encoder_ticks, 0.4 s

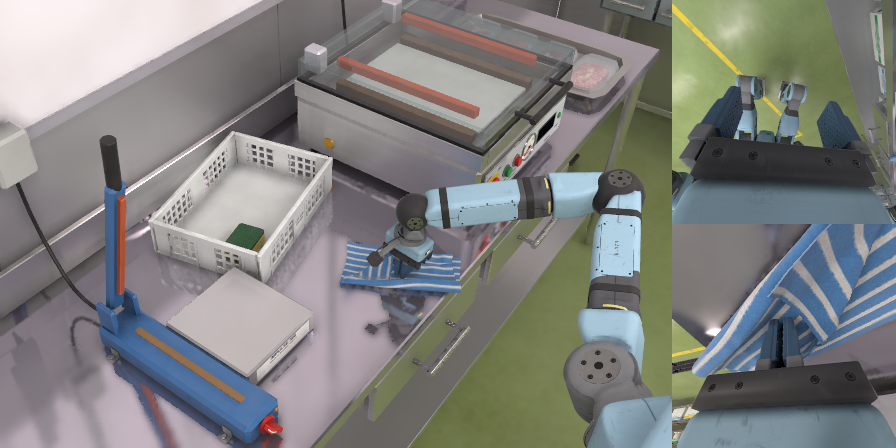R joints 67 119 -78 108 96 -76 -52, 273 -758 865, 5 -5 -100, 67 -74 7, 4. L joints 89 9 -64 86 87 -115 76, 575 -14 1031, 0 0 -100, 0 -100 0, 94. Torso joints 118. Camera 609 420 2071, -11 -74 -66, -99 15 1
2811,3400,1165,3282,3136,1182,1461,4,3060,2150,1315,3024,3036,737,2912,94,118

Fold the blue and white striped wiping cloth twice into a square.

2811,3400,1165,3282,3136,1183,1461,7,3060,2150,1315,3024,3036,737,2912,94,118
